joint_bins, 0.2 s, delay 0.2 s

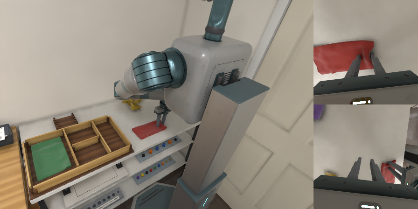R joints 57 43 -78 82 81 -81 -34, 571 -301 108, -22 13 -97, -91 33 25, 34. L joints 53 -7 -107 79 55 -75 -84, 396 -160 3, 0 3 -100, -1 -100 -3, 39. Torso joints 929. Base. Camera -319 550 855, 62 -56 -56, -60 -79 12

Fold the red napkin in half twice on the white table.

128 128 128 128 128 128 128 67 128 129 128 129 128 128 128 66 128 128 128 128
